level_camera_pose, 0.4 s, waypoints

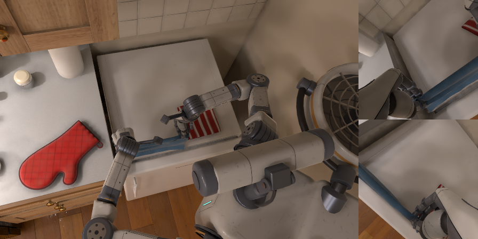R 167 1128 386, 22 84 -50, -34 55 76, 0, tips 16 43 122, 20 57 125, 4 54 124, -12 51 122, -28 53 109. L -33 1138 329, 5 98 -21, 24 -21 -95, 0, tips 14 -39 125, 21 -51 126, 4 -51 125, -13 -47 121, -28 -49 109. Camera 1252, 13 92 37, 99 -14 0
R542782346522584450466555576000t500500500i500500500m500500500r500500500l500500500 L492784332505598479524479405000t500500500i500500500m500500500r500500500l500500500

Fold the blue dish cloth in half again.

R541784349522584450466554577001t500508497i500492497m500499499r500501500l500501500 L491786334505598480524479405000t502483493i499511496m500503498
